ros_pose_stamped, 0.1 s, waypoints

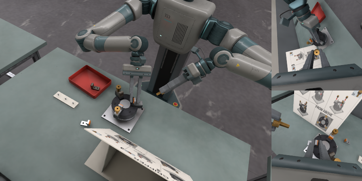R 601 44 126, 51 35 -78, 55 -84 -1, 21. L 547 149 225, 50 -52 -69, -71 20 -67, 24. Base. Camera 1063 237 805, -58 -25 -77, -52 84 12
right_pose: {position: {x: 0.6011, y: 0.0442, z: 0.1262}, orientation: {x: -0.906, y: -0.268, z: -0.313, w: 0.098}}
right_gripper: {position: 0.0208}
left_pose: {position: {x: 0.5472, y: 0.1493, z: 0.2247}, orientation: {x: -0.502, y: 0.770, z: -0.387, w: 0.075}}
left_gripper: {position: 0.0239}
base: {forward: 0.0000, left: 0.0000, turn_left: 0.000}

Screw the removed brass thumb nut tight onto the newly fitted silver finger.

right_pose: {position: {x: 0.6017, y: 0.0442, z: 0.1483}, orientation: {x: -0.906, y: -0.268, z: -0.312, w: 0.097}}
left_pose: {position: {x: 0.5471, y: 0.1486, z: 0.2250}, orientation: {x: -0.502, y: 0.770, z: -0.388, w: 0.075}}
left_gripper: {position: 0.0004}
base: {forward: -0.0002, left: 0.0004, turn_left: 0.001}
